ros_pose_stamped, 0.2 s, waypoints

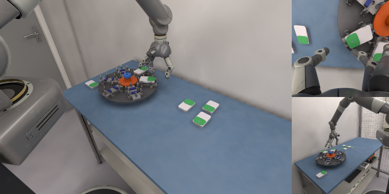R 625 -304 131, 0 0 -100, 53 85 0, 69, tips 0 -47 175, 30 124 157, 0 45 178, -30 124 157. Base. Camera -147 -376 556, 78 16 -61, 17 -98 -5
pose: {position: {x: 0.6248, y: -0.3039, z: 0.1305}, orientation: {x: 0.278, y: 0.961, z: -0.001, w: 0.001}}
gripper: {position: 0.0687}
thumb: {thumb_x: 0.0000, thumb_y: -0.0471, thumb_z: 0.1754}
index: {index_x: 0.0303, index_y: 0.1244, index_z: 0.1569}
middle: {middle_x: 0.0000, middle_y: 0.0449, middle_z: 0.1779}
ring: {ring_x: -0.0303, ring_y: 0.1244, ring_z: 0.1570}
base: {forward: 0.0000, left: 0.0000, turn_left: 0.000}

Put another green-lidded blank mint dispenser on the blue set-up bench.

pose: {position: {x: 0.6557, y: -0.2635, z: 0.1297}, orientation: {x: 0.294, y: 0.956, z: -0.002, w: 0.002}}
gripper: {position: 0.0701}
thumb: {thumb_x: 0.0000, thumb_y: -0.0480, thumb_z: 0.1754}
index: {index_x: 0.0303, index_y: 0.1247, index_z: 0.1566}
middle: {middle_x: 0.0000, middle_y: 0.0457, middle_z: 0.1779}
ring: {ring_x: -0.0303, ring_y: 0.1252, ring_z: 0.1567}
